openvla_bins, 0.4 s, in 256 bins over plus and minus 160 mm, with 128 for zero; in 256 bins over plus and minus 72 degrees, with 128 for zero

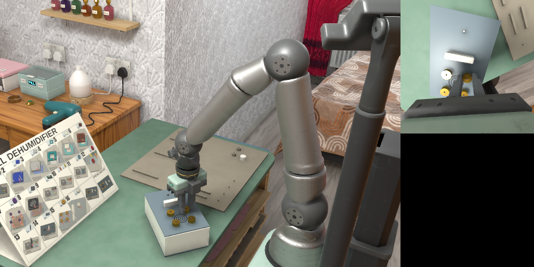R -42 221 1319, -5 88 48, 79 -26 56, 22. Base. Camera 921, 5 -88 -47

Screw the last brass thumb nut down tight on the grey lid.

127 128 128 124 200 167 29 128 128 128
